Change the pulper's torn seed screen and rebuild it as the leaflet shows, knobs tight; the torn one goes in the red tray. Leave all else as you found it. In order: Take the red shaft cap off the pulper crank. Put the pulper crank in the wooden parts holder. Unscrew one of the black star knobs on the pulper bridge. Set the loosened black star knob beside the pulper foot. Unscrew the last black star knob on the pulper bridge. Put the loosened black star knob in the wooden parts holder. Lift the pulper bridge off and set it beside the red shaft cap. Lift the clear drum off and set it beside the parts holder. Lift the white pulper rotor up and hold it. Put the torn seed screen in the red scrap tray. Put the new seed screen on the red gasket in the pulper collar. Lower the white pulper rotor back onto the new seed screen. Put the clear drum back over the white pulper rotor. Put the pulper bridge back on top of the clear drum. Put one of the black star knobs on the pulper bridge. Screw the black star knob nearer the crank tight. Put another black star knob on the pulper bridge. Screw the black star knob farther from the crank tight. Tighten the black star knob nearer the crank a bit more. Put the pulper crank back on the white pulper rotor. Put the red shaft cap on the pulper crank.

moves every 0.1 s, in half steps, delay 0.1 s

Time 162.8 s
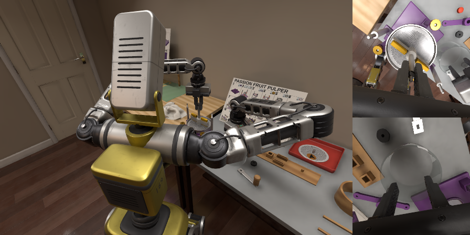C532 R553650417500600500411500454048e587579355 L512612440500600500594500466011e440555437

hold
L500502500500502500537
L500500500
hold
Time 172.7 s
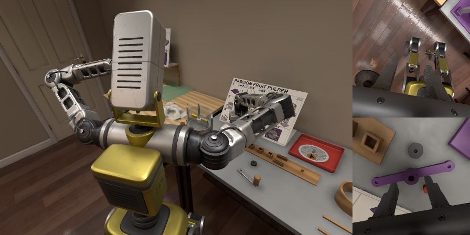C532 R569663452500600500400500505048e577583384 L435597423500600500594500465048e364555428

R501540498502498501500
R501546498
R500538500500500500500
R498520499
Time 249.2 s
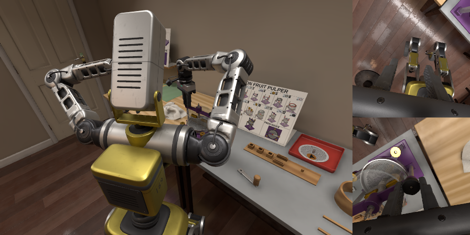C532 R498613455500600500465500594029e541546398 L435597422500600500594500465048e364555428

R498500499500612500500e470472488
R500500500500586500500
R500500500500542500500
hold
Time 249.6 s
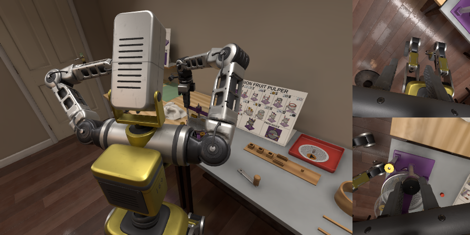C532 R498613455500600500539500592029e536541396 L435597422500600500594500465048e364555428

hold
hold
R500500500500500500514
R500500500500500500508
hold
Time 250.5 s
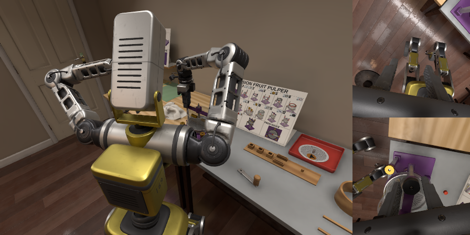C532 R498613455500600500542500591037e537542396 L435597422500600500594500465048e364555428

R500502500500390500500
R500502500500388500500
R500500500500388500500
R500500500500388500500
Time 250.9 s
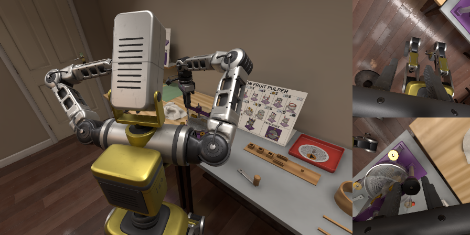C532 R498613455500600500461500592037e542547399 L435597422500600500594500465048e364555428

R500500500500388500500e512518507
R500500500500388500500
R500500500500388500500
R500500500500388500500
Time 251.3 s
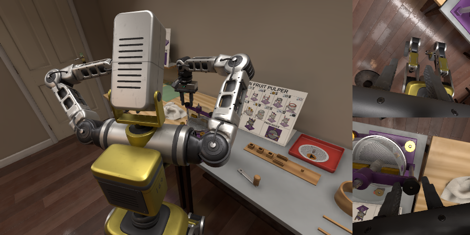C532 R498613455500600500409500542037e545552400 L435597422500600500594500465048e364555428

R500500500500388500500
R500500500500390500500
R500500500500390500500e508518506
R500500500500388500500
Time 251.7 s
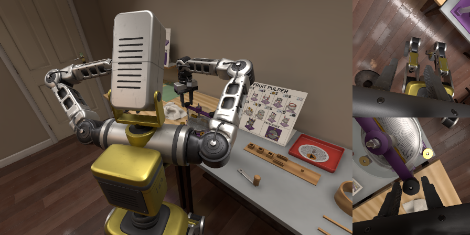C532 R498613455500600500412500452037e547557403 L435597422500600500594500465048e364555428

R500500500500388500500
R500502500500388500500
R500502500500388500500e505516504
R500500500500388500500
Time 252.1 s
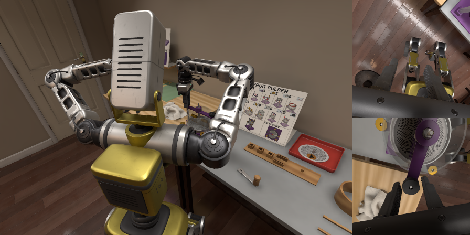C532 R498613455500600500477500403037e549562404 L435597422500600500594500465048e364555428

R500500500500388500500
R500500500500388500500
R500500500500388500500
R500500500500388500500e500510504
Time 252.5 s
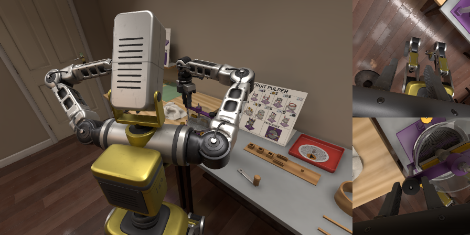C532 R498613455500600500556500417037e550565405 L435597422500600500594500465048e364555428

R500500500498388499500
R500500500500388500500
R500500500500388500500
R500500500500388500500
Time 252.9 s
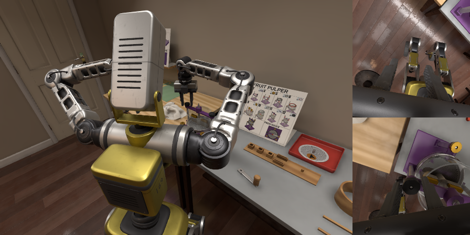C532 R498613455500600500599500486037e550568406 L435597422500600500594500465048e364555428

R499500502500388500500
R500500500500414500500
R500500500500458500500
R500500500501488498500
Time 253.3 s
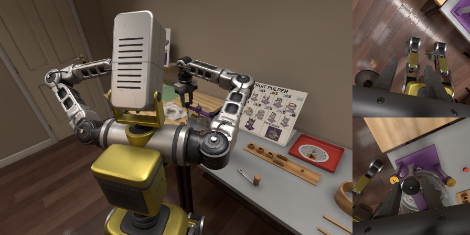C532 R498613455500600500581500559037e550572407 L435597422500600500594500465048e364555428

Re498492499
hold
hold
hold
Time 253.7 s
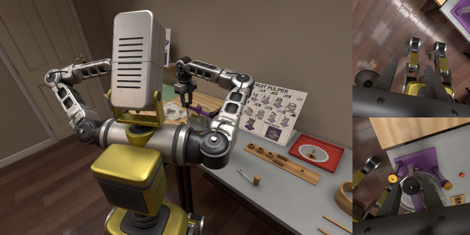C532 R498613455501600500578499563037e550571407 L435597422500600500594500465048e364555428

R500500500500500500463
hold
hold
hold
R500500500500526500500
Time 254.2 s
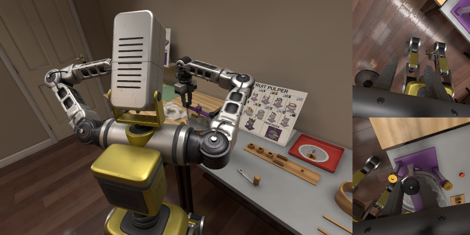C532 R498613455501600500578499563029e550571407 L435597422500600500594500465048e364555428

R500500500500570500500
R500500500500600500500
R500500500500610500500
R500500500500612500500e499480493
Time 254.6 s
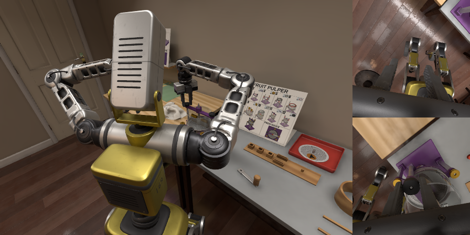C532 R498613455501600500594499534029e550570407 L435597422500600500594500465048e364555428

R500500500500612500500
R500500500500612500500
R500500500502614501500
R500500500502614501500
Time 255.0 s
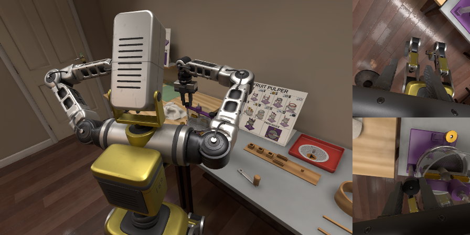C532 R498613455501600499583499445029e550566406 L435597422500600500594500465048e364555428

R500500500500612500500
R500500500500612500500e497480492
R500500500502612501500
R500500500500612500500
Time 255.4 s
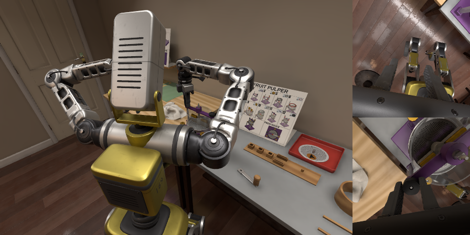C532 R498613455500600499514499401029e549563405 L435597422500600500594500465048e364555428

R500500500500612500500
R500500500500614500500
R500500500500614500500e493476491
R500500500500612500500
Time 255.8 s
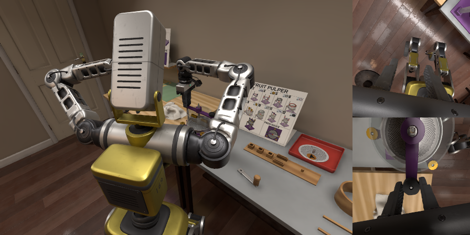C532 R498613455500600499436499423029e548560403 L435597422500600500594500465048e364555428

R500500500500612500500
R500500500500614500500
R500500500500614500500
R500500500500614500500e485472489
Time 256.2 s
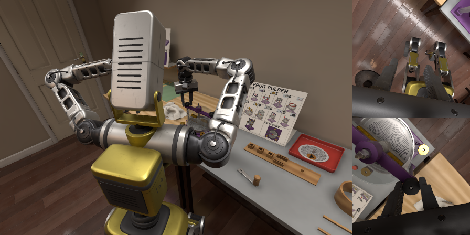C532 R498613455499600500400499495029e547555402 L435597422500600500594500465048e364555428

R500498500500614500500
R500498500500614500500
R500498500500612500500
R500498500500614500500
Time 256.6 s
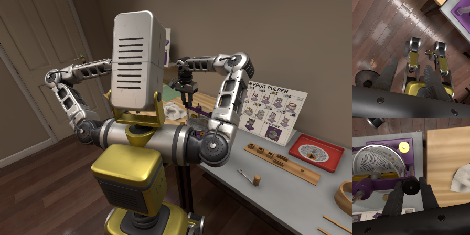C532 R498613455500600500429500571029e544550399 L435597422500600500594500465048e364555428

R500498500500614500500
R500498500500614500500
R500498500500614500500e470470488
R500498500500590500500
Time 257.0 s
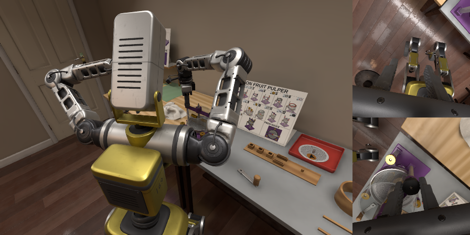C532 R498613455500600500504500600029e540545397 L435597422500600500594500465048e364555428

R500498500500546500500
hold
hold
hold
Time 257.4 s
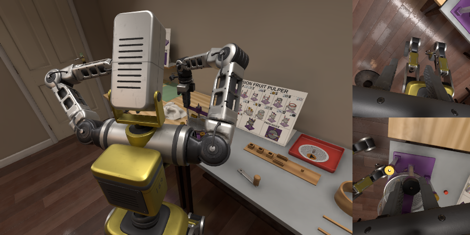C532 R498613455500600500543500590029e536542396 L435597422500600500594500465048e364555428

hold
R501498498
hold
hold
R501498498500502500519
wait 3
